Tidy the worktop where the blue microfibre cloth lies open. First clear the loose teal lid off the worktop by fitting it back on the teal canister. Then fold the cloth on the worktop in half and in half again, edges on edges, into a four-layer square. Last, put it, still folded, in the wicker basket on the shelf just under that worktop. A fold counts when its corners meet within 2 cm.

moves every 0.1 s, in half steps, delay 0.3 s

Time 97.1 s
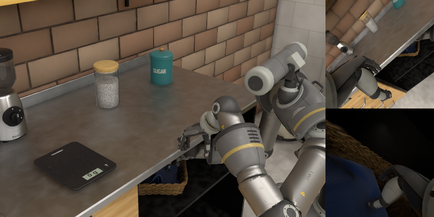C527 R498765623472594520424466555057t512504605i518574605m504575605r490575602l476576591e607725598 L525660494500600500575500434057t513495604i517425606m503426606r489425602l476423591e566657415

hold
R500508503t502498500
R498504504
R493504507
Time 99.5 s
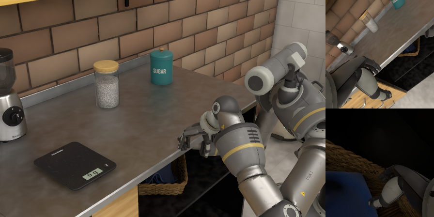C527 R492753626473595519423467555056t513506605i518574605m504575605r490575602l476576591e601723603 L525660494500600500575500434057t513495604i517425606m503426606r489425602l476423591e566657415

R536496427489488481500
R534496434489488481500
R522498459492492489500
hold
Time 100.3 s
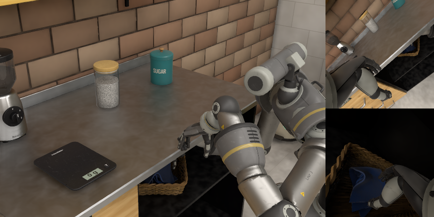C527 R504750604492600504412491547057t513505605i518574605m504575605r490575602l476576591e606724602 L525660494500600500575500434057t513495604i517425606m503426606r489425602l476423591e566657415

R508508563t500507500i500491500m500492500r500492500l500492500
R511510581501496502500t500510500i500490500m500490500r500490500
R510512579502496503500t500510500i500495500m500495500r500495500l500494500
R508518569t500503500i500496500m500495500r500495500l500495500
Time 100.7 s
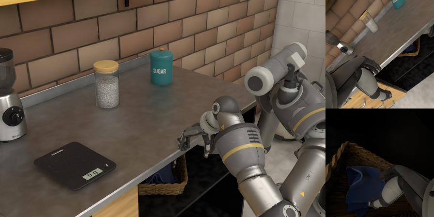C527 R505750608491600505412490546052t513506605i518570605m504571605r490571602l477572592e606723604 L525660494500600500575500434057t513495604i517425606m503426606r489425602l476423591e566657415

R507528554501498502500t500503500
R505538538t500506499i500496500
R505542524t500501500i500499500e507494510
R502536513t500500499
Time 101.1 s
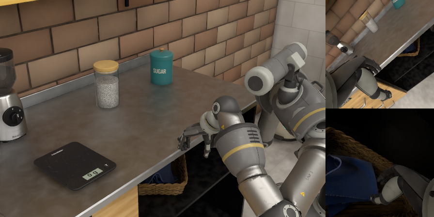C527 R506753623490599505411488544035t513515605i518562605m504563605r490563602l477564592e610720613 L525660494500600500575500434057t513495604i517425606m503426606r489425602l476423591e566657415

R500530507t500499500
R501528502
R500526500
R500524500
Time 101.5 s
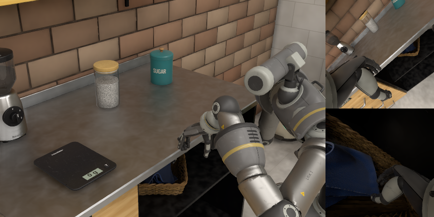C527 R507761628489599505411488543031t513518604i518561605m504561605r490561602l477563592e612718615 L525660494500600500575500434057t513495604i517425606m503426606r489425602l476423591e566657415

R500522500
R500514500
hold
hold
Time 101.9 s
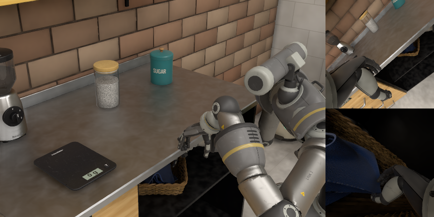C527 R507767628489599505411488543031t513518604i518561605m504561605r490561602l477563592e612719614 L525660494500600500575500434057t513495604i517425606m503426606r489425602l476423591e566657415

R500506500503500508500t500502500i500499500m500498500r500498500l500498500
R500508500505500514500t500505500i500496500m500495500r500495500l500494500
R500506500504500509500i500496500m500495500r500495500
R498504501t500505500i500496500m500494500r500495500l500495500
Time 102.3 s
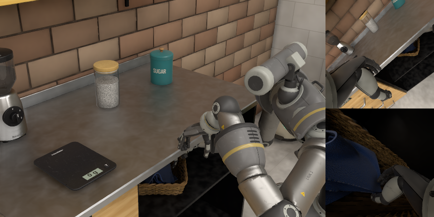C527 R507768629488599506411487543031t513518604i517561605m504562605r490561602l477563592e611719613 L525660494500600500575500434057t513495604i517425606m503426606r489425602l476423591e566657415

R497504502t500504500i500495500m500494500r500495500l500495500
R497504502t500504500m500494499r500495500l500495500
R497504502t500504500i500495500m500494499r500495500l501495500
R495504504t500504500i500495500m500494500r500495500l501495500
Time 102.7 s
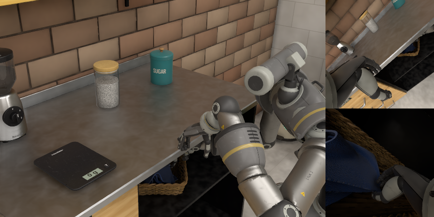C527 R506768629483598508412481543020t513523605i517557605m503556606r490555602l476557592e613720611 L525660494500600500575500434057t513495604i517425606m503426606r489425602l476423591e566657415

R495504504t500505500i500495500m500495500r500495500l500495500
R497506502t500505500i500495500m500495500r500495500l500495500
R497506502t500505500i500495500m500494500r500495500l500495500
Rt500505500i500494500m500495500r500495500l500495500
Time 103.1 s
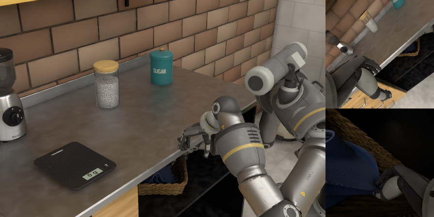C527 R505768629482598508412481543010t513528605i518551605m503549606r490549602l477550592e612720611 L525660494500600500575500434057t513495604i517425606m503426606r489425602l476423591e566657415

Rt500506500i500494500m500494500r500494500l500495500
R500508500t500507499i500493499m500493499r500495500l500495500
Ri500492498
R500508500500500500500t501519493i499490496m501493496
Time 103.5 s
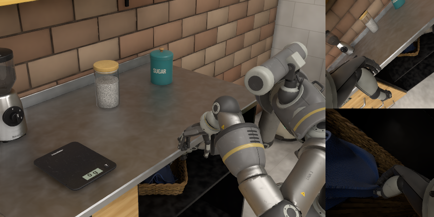C527 R504768630482598508412480543002t513531605i518547606m503545606r490543603l476544592e611720612 L525660494500600500575500434057t513495604i517425606m503426606r489425602l476423591e566657415

R499498498502500503500t503532486i498484493m501490494
R497486500503500508500t505541477i497478489m502487492
R494476502505500511500
R491470504505500511500m503489494
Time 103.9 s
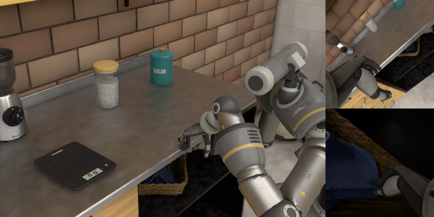C527 R504768630482598509412480542000t512532606i518544606m503543607r490538603l476540592e611720612 L525660494500600500575500434057t513495604i517425606m503426606r489425602l476423591e566657415

R491470501505500511500
R493474500505500511500
R496484501t504538478
Rm501488493
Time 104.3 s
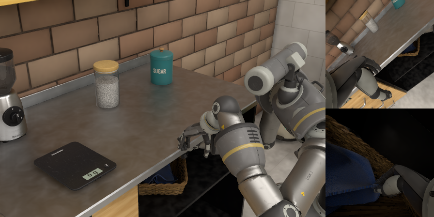C527 R502762630475596512414472542000t513534605i519545606m503542606r490538602l476540592e612721610 L525660494500600500575500434057t513495604i517425606m503426606r489425602l476423591e566657415

hold
hold
hold
hold
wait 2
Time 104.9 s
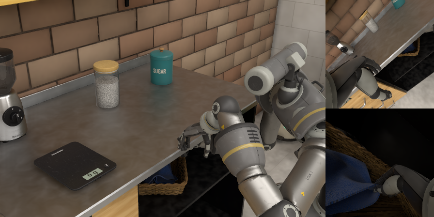C527 R501760630471595514415468541000t514535605i519545606m503542606r490538602l476540592e613721610 L525660494500600500575500434057t513495604i517425606m503426606r489425602l476423591e566657415

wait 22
R502498513501508504500
R505496524503514508500
R507496527505516506500
R505496528505516506500
R504496526505516506500
R504494526505514506500
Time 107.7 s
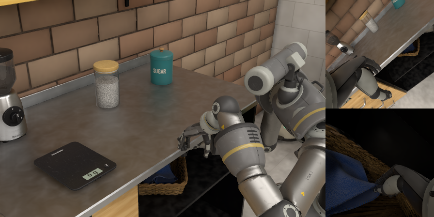C527 R502759634469593517419464546000t514535605i519545606m503542606r490538602l476540592e613722607 L525660494500600500575500434057t513495604i517425606m503426606r489425602l476423591e566657415

R505496516502510503500
hold
hold
hold
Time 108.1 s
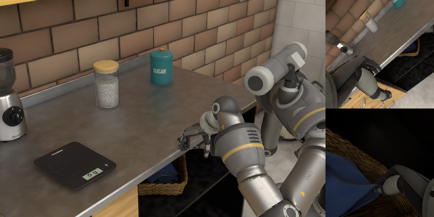C527 R503758640467591524426459553000t514535605i519545606m503542606r490538603l476540592e613724602 L525660494500600500575500434057t513495604i517425606m503426606r489425602l476423591e566657415

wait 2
R489502498502490503500
R480502497502480506500
R478504496502478506500
R479504495503478508500
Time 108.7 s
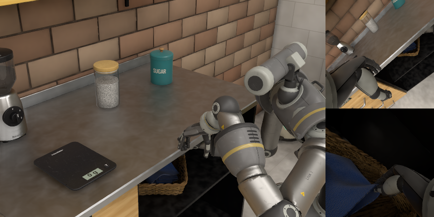C527 R503758640467591524426459553000t514535605i519545606m503542606r490538603l476540592e612724601 L525660494500600500575500434057t513495604i517425606m503426606r489425602l476423591e566657415

R480506492504478505500
R483508490502480503500
R486510488501486504500
R491514487500490503500
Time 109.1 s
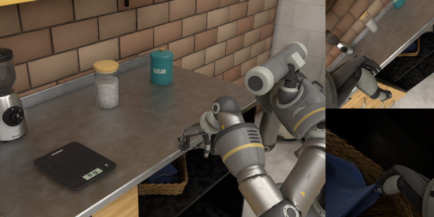C527 R498759639459589520420454540000t514535605i519545606m503542606r490538603l476540592e612722608 L525660494500600500575500434057t513495604i517425606m503426606r489425602l476423591e566657415

R495514486500492500500
R497512490500492500500
R499508491
hold
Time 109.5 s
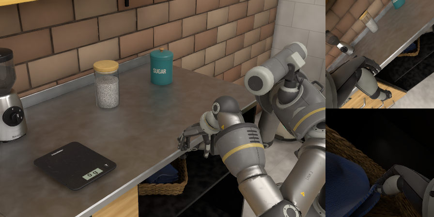C527 R495761636456588516417453531000t514535605i519545606m503542606r490538603l476540592e611720612 L525660494500600500575500434057t513495604i517425606m503426606r489425602l476423591e566657415

hold
hold
R504500495499502496500
R507500490498502494500
R509500489497504492500
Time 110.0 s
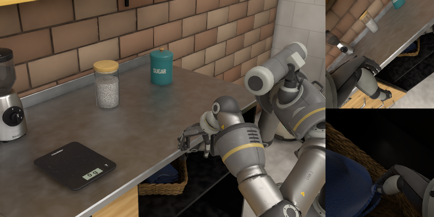C527 R495763635455588515417453529000t514535605i519545606m503542606r490538603l476540592e611720613 L525660494500600500575500434057t513495604i517425606m503426606r489425602l476423591e566657415

R509500491497504492500
R510500493497504492500
R511500495496504491500
R512502496496506488500
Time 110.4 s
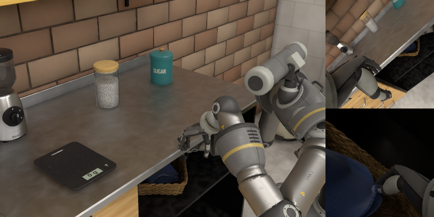C527 R497763633460590515415457531000t514535605i519545606m503542606r490538603l476540592e611720612 L525660494500600500575500434057t513495604i517425606m503426606r489425602l476423591e566657415

R512504499497506490500
hold
hold
hold
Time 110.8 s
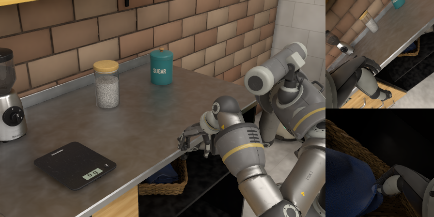C527 R499763632467593514414464536000t514535605i519545606m503542606r490538603l476540592e612719613 L525660494500600500575500434057t513495604i517425606m503426606r489425602l476423591e566657415

Rt503533482i497481491m501491495r499503500l499503501
R501498502t501511494i498497498m500506499r498512502l497512502
Rt499485500i499516500m500518501r498525501l498523501
Rt499474500i499521499m500524500r500523500l502526499
Rt499472500i499521499m501520499r501514499l503518498
Rt500485499i500511498r502508499
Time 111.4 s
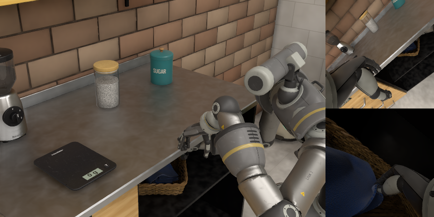C527 R500763632468594514414465536000t514535605i518547607m503544606r489543603l475544593e612720613 L525660494500600500575500434057t513495604i517425606m503426606r489425602l476423591e566657415

Rt500495499i500503499m500504499r501505499l501504499
Rm500501500
Rl500501500
hold
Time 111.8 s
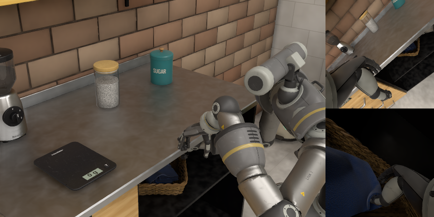C527 R500763632468594514414465536046t512510605i517569605m504568605r489565603l476569592e612719613 L525660494500600500575500434057t513495604i517425606m503426606r489425602l476423591e566657415

R502500499499502498500
R503500498498504497500
R505500496498504497500
R508500497498504497500e502498503
R508500497499504496500
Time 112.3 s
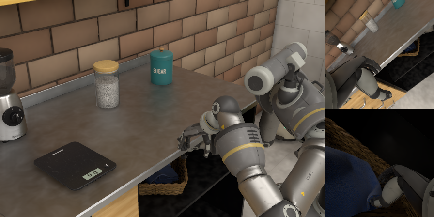C527 R500763632469594514414466537047t512510604i517569605m504569605r489569602l477571592e612719613 L525660494500600500575500434057t513495604i517425606m503426606r489425602l476423591e566657415

R508500497499504496500
R508502497498504497500
R508500497498506497500
R508498497499506496500
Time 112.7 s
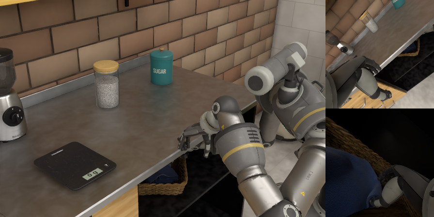C527 R502763631471595513414469540047t512510604i517569605m504569605r489569602l477571592e613719613 L525660494500600500575500434057t513495604i517425606m503426606r489425602l476423591e566657415

R506498495499504496500
R506500498498504497500
R505500496498504497500
R506492495498504497500
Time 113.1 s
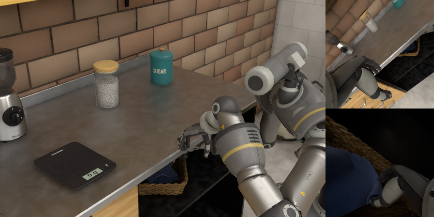C527 R503763630475596513415471544047t512509604i517569605m504569605r489569602l477571592e613720611 L525660494500600500575500434057t513495604i517425606m503426606r489425602l476423591e566657415

R508476494498504497500
R511464492
R509460486499502498500
R507464468497500492500
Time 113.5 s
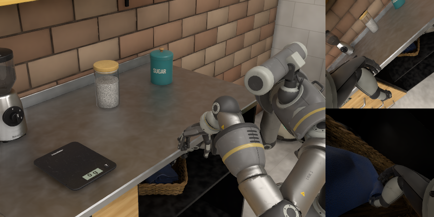C527 R505762630477597512415474546047t512509604i517569605m504569605r489569602l477571592e613720610 L525660494500600500575500434057t513495604i517425606m503426606r489425602l476423591e566657415

R503470443493498487500
R503474426491496484500
R503478422490496483500
R503484439492496486500
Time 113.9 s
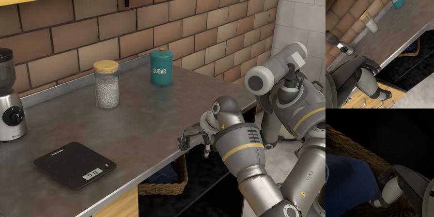C527 R507755626480597511415478548047t512509604i517569605m504569605r489569602l477571592e615720610 L525660494500600500575500434057t513495604i517425606m503426606r489425602l476423591e566657415

R499492468497498492500
hold
hold
hold
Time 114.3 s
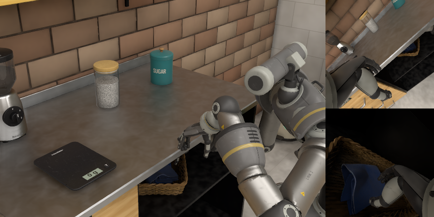C527 R508750611491599504412490547047t512509604i517569605m504569605r489569602l477571592e610722606 L525660494500600500575500434057t513495604i517425606m503426606r489425602l476423591e566657415

R494504499504514505500t500497500i500504500m500503500r500504500l500503500
R490508497510528510500t500493500i500507500m500507500r500507500l500506499
R488508494511534512500t500491500i500510500m500509500r500510500l500508498
R489508495511534512500t500489500i500510500m500510500r500511500l500508497e486510463
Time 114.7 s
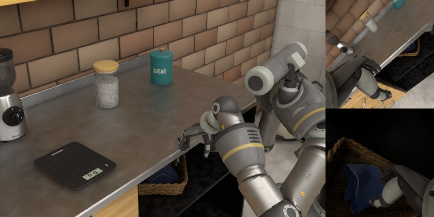C527 R508750610492600504412491547047t512509604i517569605m504569605r489569602l477571592e610722606 L525660494500600500575500434057t513495604i517425606m503426606r489425602l476423591e566657415

R489508495512534513500t500489500i500508501m500511500r500510500l500509496e481502491
R489510495512534513500t500489499i500507500m500511500r500508500l500508496e478498504
R489510495511534512500i500506499r500506500e473498500
R490514497510532510500r500504500e471500494
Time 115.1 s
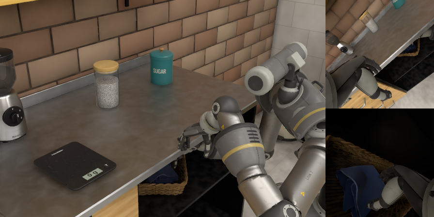C527 R505751609486598513426481564066t512500604i517579605m504579605r489580602l476580590e607725596 L525660494500600500575500434057t513495604i517425606m503426606r489425602l476423591e566657415

R493526497507520507500i500503499e481502491
R493538497e493502493
R496540498
R499534498
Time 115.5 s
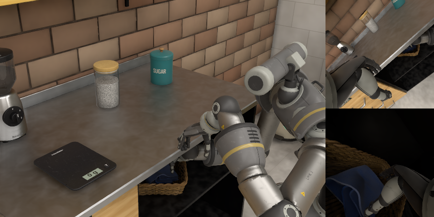C527 R503754609483595526446469578081t512490603i517588605m504589605r489589603l476587586e602725596 L525660494500600500575500434057t513495604i517425606m503426606r489425602l476423591e566657415

R500528500
R500522500
R500518500
R500516500
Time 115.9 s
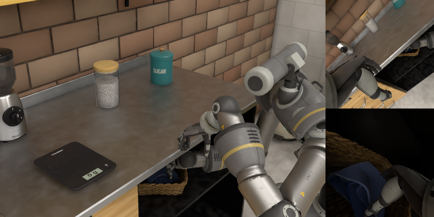C527 R502761609482594528449467579081t512489603i518589604m504590605r489590602l476588586e601725595 L525660494500600500575500434057t513495604i517425606m503426606r489425602l476423591e566657415

R500510500
hold
Rt501500500
R501504502
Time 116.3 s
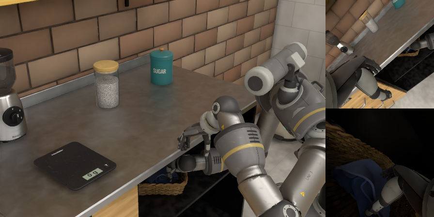C527 R502765609482594527448467579081t512489603i518589604m504590605r489590602l476588586e601725594 L525660494500600500575500434057t513495604i517425606m503426606r489425602l476423591e566657415

hold
R507504503
R511504505
R513504508t501500500
R515504507t499499500
R515504507
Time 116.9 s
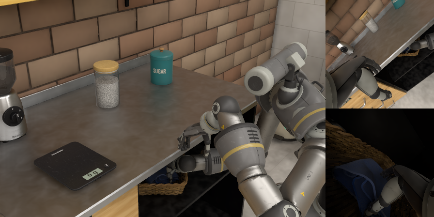C527 R502766609482595527448468579081t513490603i518589604m504590605r489590603l476588586e601725594 L525660494500600500575500434057t513495604i517425606m503426606r489425602l476423591e566657415

R516504508500500500500t497499499
R514504509
R513506511499500498500t496499499
R513504511
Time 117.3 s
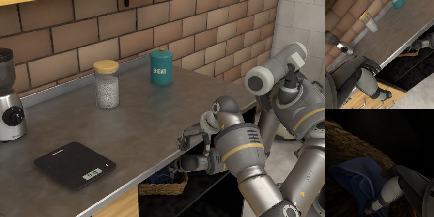C527 R505766610482595527449468579081t515490604i518589604m504590605r489590602l476588586e603725595 L525660494500600500575500434057t513495604i517425606m503426606r489425602l476423591e566657415

R511504509
R509504506t497500500
Rt497501500
Rt498502500
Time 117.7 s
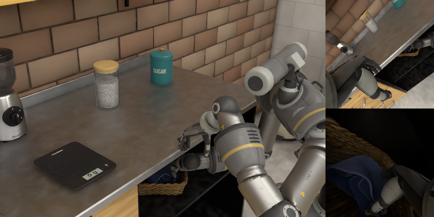C527 R507766611482595526449469580081t514490603i518589604m504590605r489590603l476588586e606725596 L525660494500600500575500434057t513495604i517425606m503426606r489425602l476423591e566657415

R501504502t498502500
Rt499502500
Rt499502500
Rt500502500
hold
Rt501502501
hold
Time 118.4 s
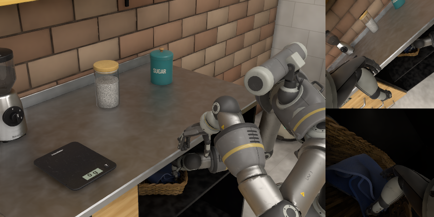C527 R508766612483595526448469580081t511493603i518589604m504590605r489590603l476588586e607725597 L525660494500600500575500434057t513495604i517425606m503426606r489425602l476423591e566657415

hold
Rt501501500
Rt501500500
Rt502500500
R501502502500500500500
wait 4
